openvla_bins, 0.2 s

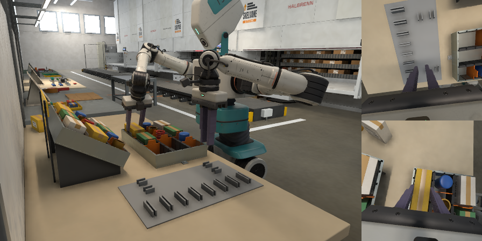R -225 31 1219, -20 82 54, 86 -13 50, 52. L 88 64 838, -1 97 25, -52 -22 83, 24. Base. Camera 1259, 1 -97 -25

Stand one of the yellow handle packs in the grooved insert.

128 133 129 128 128 128 84 128 128 128 128 128 128 48 128 128 128
